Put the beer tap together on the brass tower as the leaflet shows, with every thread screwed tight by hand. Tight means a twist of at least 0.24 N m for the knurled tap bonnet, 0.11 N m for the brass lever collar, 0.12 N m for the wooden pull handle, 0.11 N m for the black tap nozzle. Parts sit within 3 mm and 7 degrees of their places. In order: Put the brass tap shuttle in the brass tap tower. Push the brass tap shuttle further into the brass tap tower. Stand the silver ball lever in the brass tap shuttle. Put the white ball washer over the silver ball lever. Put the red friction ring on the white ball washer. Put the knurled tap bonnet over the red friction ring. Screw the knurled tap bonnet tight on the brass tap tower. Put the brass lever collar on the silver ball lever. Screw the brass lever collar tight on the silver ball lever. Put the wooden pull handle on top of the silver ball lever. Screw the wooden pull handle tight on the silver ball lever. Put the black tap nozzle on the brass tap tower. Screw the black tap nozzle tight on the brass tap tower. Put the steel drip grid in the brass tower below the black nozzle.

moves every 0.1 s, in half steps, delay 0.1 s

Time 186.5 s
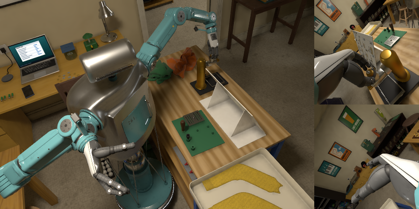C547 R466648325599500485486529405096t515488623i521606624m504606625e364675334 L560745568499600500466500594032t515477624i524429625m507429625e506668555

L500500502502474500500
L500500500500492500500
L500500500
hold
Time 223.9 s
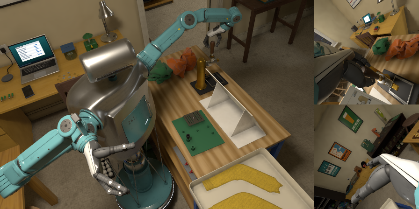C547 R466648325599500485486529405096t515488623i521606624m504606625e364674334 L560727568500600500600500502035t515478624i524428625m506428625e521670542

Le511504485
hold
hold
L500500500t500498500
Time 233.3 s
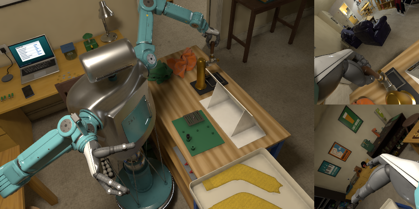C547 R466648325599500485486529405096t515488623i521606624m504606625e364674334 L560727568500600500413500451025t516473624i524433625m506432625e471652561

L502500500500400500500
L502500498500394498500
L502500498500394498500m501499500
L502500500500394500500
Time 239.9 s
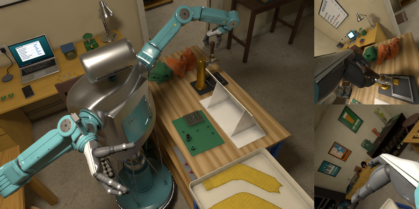C547 R466648325599500485486529405096t515488623i521606624m504606625e363674334 L560728568500600500594500466035t515478624i524429625m507428625e517663543

L500500502500440500500e525538488
L500500502500466500500
hold
hold
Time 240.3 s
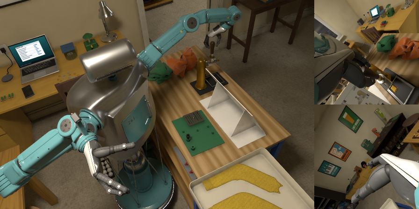C547 R466648325599500485486529405096t515488623i521606624m504606625e363674334 L561727568500600500599500513035t515478624i524429625m507428625e523672541

hold
Li500499500
Lt500494500i500504500m500506500
L500500498t500489500i500510500m500511500
L500500498500502500500
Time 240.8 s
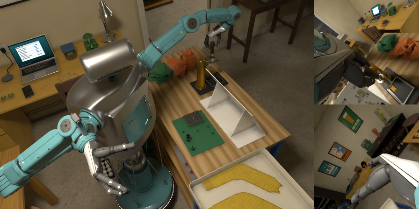C547 R466648325599500485486529405096t515488623i521606624m504606625e364674334 L561727568500600500599500514030t515476624i524430625m507431625e523672541

L500500500500506500500t500496499i499501500m499501499
L502500500500522500500t501490497i499501499m499503497
L502500500500542500500t502482494i498505498m499507496
L500500498500570500500t501482494i499508498m500509497
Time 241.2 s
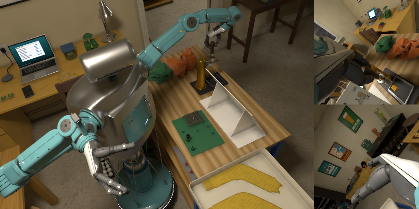C547 R466648325599500485486529405096t515488623i521606624m504606625e364674334 L561728568500600500600500502020t516469624i524434625m506434625e522670541

L498498500500594500500t501482494i499510497m500511496
L498498500500606500500
L498498500500608500500t500482494e443434508
L498498500500608500500m500510497
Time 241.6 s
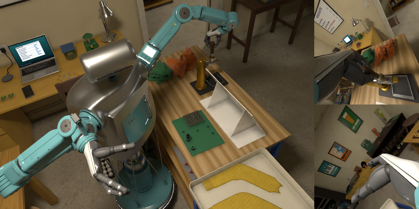C547 R466648324599500485486529405096t515488623i521606624m504606625e363674334 L561728567500600500579500438018t516469624i524436625m506435625e515658542

L498498500500606500500
L498498500500606498500
L498498502500606498500
L500500502500608500500
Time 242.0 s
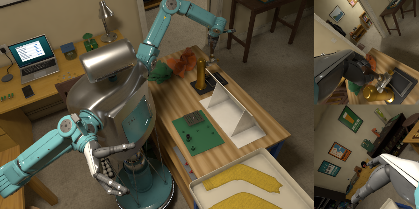C547 R466648325599500485486529405096t515488623i521606624m504606625e363674334 L560728567500600500511500401018t516469624i524436624m507436625e500648546

L500500502500608500500
L500498502500606500500e415498534
L500500502500604500500
L500500502500596500500
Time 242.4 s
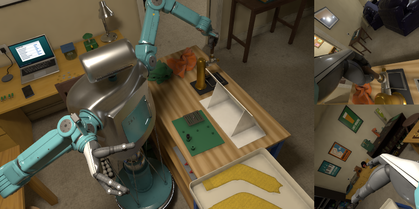C547 R466648325599500485486529405096t515488623i521606624m504606625e364675334 L560728567500600500438500422018t516469624i524436624m507436625e482646553

L500498502500586498500e441542544
L502498502500574498500e450564553
L502500502500558500500
L502498500500540500500
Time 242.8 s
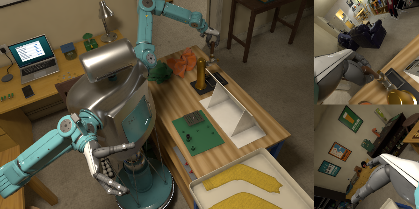C547 R466648325599500485486529405096t515488623i521606624m504606625e364675334 L560728567500600500404500471018t516469624i524436624m507436625e469654563

hold
L502500500500506500500t499481493
hold
hold
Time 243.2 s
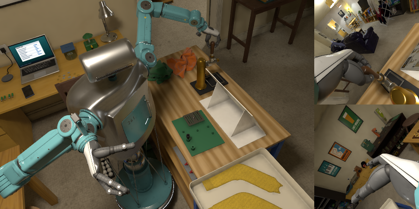C547 R466648325599500485486529405096t515488623i521606624m504606625e364674334 L560728567501600500401501484018t516469624i524436624m507436625e466660566

L502498500500498502500t500484495i499506499m499508497
L502498500500496502500t500493498i500503499m500503499
L502500500500492500500t501500500i500499500m500499500
L502500500500486500500t500501500
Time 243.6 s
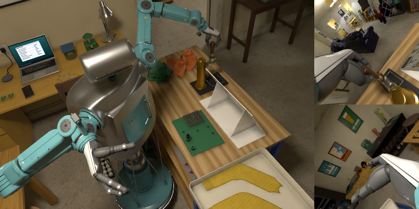C547 R466648325599500485486529405096t515488623i521606624m504606625e364674334 L560728567500600500402500482019t515470624i524436625m506436625e466660566

L500500500500470500500t500501500i500497500m500498500
L500500500500452500500t500501500i500497500m500498500e522460472
L500500498500430500500t500504500i500495500m500495500e530474480
L502500500500416500500t500506500i500495501m500495500
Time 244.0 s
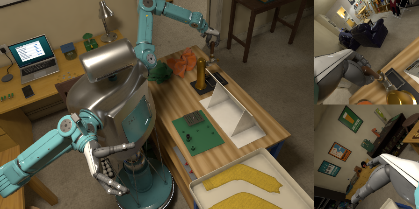C547 R466648325599500485486529405096t515488623i521606624m504606625e364674334 L560728567500600500410500457024t515472624i524433624m506433625e469654562

L502500502500404500500m500496500
L502500500500398500500
L502500498500396500500
L502500498500394500500
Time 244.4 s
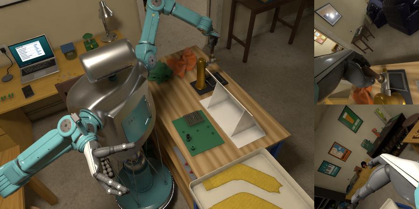C547 R466648325599500485486529405096t515488623i521606624m504606625e363674334 L560727567500600500460500409034t515478624i524429625m506429625e481650558

L500502500500394500500
L500502500500394500500
L500500500500394500500e579526466
L500500500500396500500
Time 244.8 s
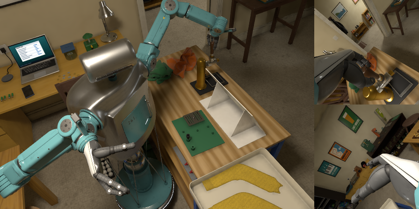C547 R466648325599500485486529405096t515488623i521606624m504606625e364674334 L560728567500600500536500407034t515478624i524429625m506428625e499654552

L502500500500396500500
L500502502500396502500e565540465
L500502504500396502500e563538456
L502498502502398500500
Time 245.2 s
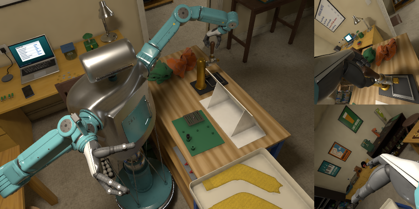C547 R466648325599500485486529405096t515488623i521606624m504606625e364674334 L560728568500600500591500458034t515478624i524429625m506428625e514662545

L502498500500416498500
L500502502500442500500
L500500502500470500500
hold
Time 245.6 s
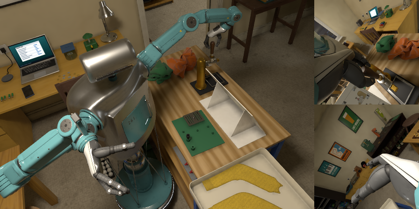C547 R466648325599500485486529405096t515488623i521606624m504606625e364674334 L561728568500600500599500511034t515478624i524429625m506428625e522671541

L500500500500498500500
L500500500
hold
Lt500496500i500504500m500504500
Lt500491500i500510500m500510500e502496494
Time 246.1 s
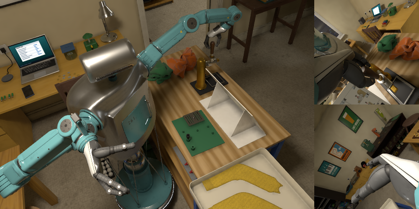C547 R466648325599500485486529405096t515488623i521606624m504606625e364674334 L561728568500600500599500514034t515478624i524429625m506428625e523673541

L502500500500502498500t500497500i499502500m500501500
Lt500501500i500501500m500501500
L500500500500508500500t500498500i500501499m500500499
L500500500500524502500i500501500m500501500
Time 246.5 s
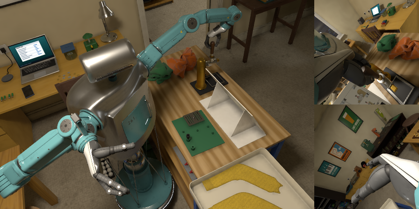C547 R466648325599500485486529405096t515488623i521606624m504606625e364674334 L561727568501600500599499513026t515474624i524433626m506432625e523672541

L500500500500548500500
L500500498500576500500t500496500
L500498498500598500500t500499500i500502500m500501500
L500498500500606500500t501491497i499506498m500505498
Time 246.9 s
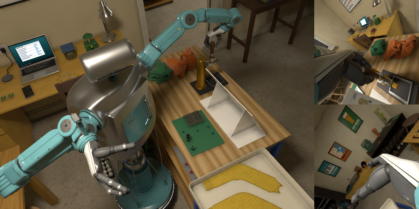C547 R466648325599500485486529405096t515488623i521606624m504606625e364674334 L561728568500600500598500479023t515471624i524433626m506433626e519665541

L498498500500608500500t501483494i499510497m500509496
L498500498500608500500t501480493i498510497m499511496
L498498500500606500500e428450519
L496498500500606500500
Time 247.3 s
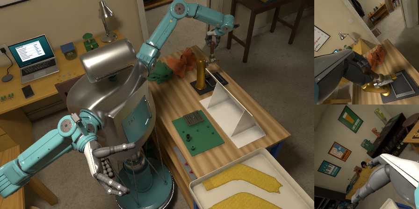C547 R466648325599500485486529405096t515488623i521606624m504606625e364674334 L561728567500600500554500416018t516469624i524437625m506434625e507652544

L496498500500606500500t500480493
L498498500500608500500
L498498502500608500500
L498498502500606500500
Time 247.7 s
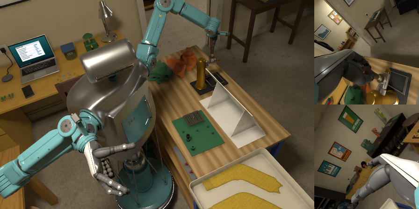C547 R466648325599500485486529405096t515488623i521606624m504606625e364675334 L561728567500600500478500403018t516469624i523437625m505435625e490646550

L498500504500602500500
L498498504500594500500
L500498504500584500500
L502498506500570498500e455558545
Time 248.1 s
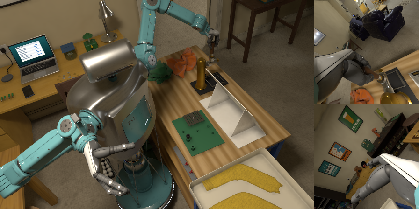C547 R466648325599500485486529405096t515488623i521606624m504606625e364675334 L560728567500600500417500444018t516469624i523436625m505435625e474649558

L502498504500554498500
L502498504498534500500t498481493
hold
hold
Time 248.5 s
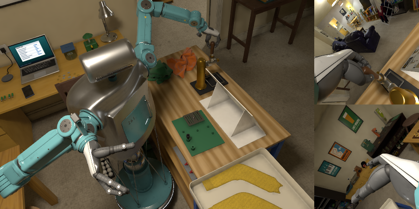C547 R466648325599500485486529405096t515488623i521606624m504606625e363675334 L560728567501600500402501482018t516469624i523436625m505435625e466659566

hold
L504498504500498500500
hold
hold
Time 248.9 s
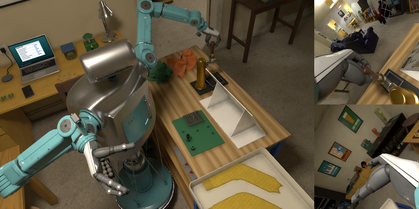C547 R466648325599500485486529405096t515488623i521606624m504606625e364674334 L560728567501600500401501484018t516469624i523437625m505435625e466660566

Lt498485495i500506498m501507497
L502498504500496502500t499495498i500502499m500502499
L502498504500492502500t500501500i500499500m500499500
L502498504498484500500t500501500i499498500m499499500
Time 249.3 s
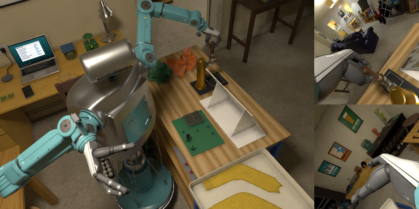C547 R466648325599500485486529405096t515488623i521606624m504606625e363674334 L560728567501600501401501483019t516470624i524437625m506435625e466660566

L502498504498468500500t500501500i499498500m500498500e513472483
L502500502500450500500t500501500i500497500m500497500e524464476
L502502498500430502500t500505500i500494500m500494500e533476482
L502500498500416502500t500506500m500496500
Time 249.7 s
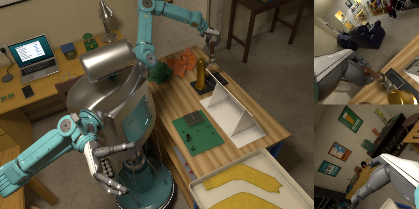C547 R466648325599500485486529405096t515488623i521606624m504606625e364674334 L560728568500600500407500462024t516473624i523434625m505433625e469654562

L502500500500404500500t499505500m501497500
L502500500500398498500i501498500
L502500500500394498500
L502500500500394500500
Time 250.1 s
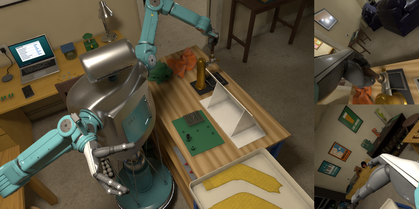C547 R466648325599500485486529405096t515488623i521606624m504606625e363674334 L560728567500600500451500413034t515478624i523429625m506428625e481651558

L502500500500394502500
L500502500500394502500
L500502500500396500500e578530470
L500500500502396500500
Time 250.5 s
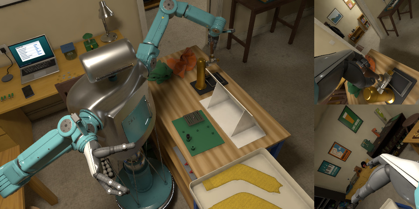C547 R466648325599500485486529405096t515488623i521606624m504606625e363674334 L561727567500600500527500404035t515478624i524428625m506428625e499655552

L500500502500396500500
L500502502500396500500e565532459
L500500502500396500500
L504498500502396500500
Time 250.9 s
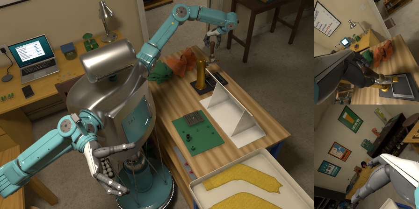C547 R466648325599500485486529405096t515488623i521606624m504606625e364674334 L560728568500600500586500450035t515478624i524428625m506428625e514662545

L500500502500416500500
L500502504500442500500e527534484
L500500502500470500500
L502498498500490500500
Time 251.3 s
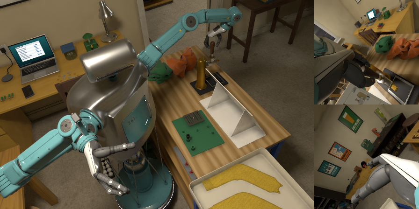C547 R466648325599500485486529405096t515488623i521606624m504606625e364674334 L561728568500600500600500509035t515478624i524428625m506428625e522672541

hold
hold
L498500502t500499500m500501500
L498500502t500494500i500505500m500506500
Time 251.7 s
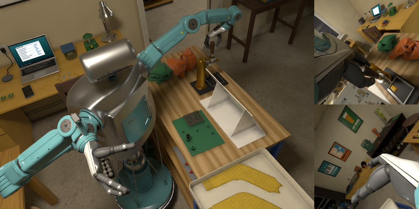C547 R466648325599500485486529405096t515488623i521606624m504606625e364674334 L561728568500600500599500514035t515478624i524428625m506428625e523673540

L498500502500502500500t500489500i500511500m500511500
L500500500500506500500t500493500i500508500m500507500
L500500500500522500500t500496499i499501500m500501499
L502500500500542498500t501490497i499501499m500504497
